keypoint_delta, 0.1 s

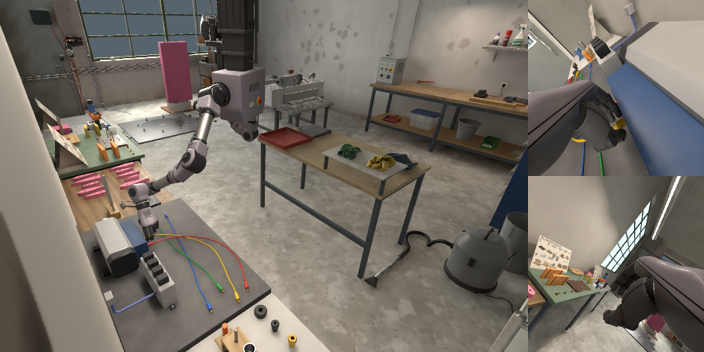R -489 604 2111, -59 75 30, -68 -66 32, 37, tips 15 21 125, 23 73 125, 5 73 125, -11 40 66, -27 38 59. L -553 930 1080, -4 100 -3, -61 0 79, 21, tips 15 -30 123, 22 -66 125, 5 -66 125, -12 -42 62, -27 -38 56. Base. Camera 989, 1 48 88, 100 -1 0

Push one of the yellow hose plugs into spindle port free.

R500500500503503498497497501t499499500i500500500m500500500r500500500l500500499 L512482514489500518505500483t500510501i501492500m500492501r500502505l500500503 B500500500
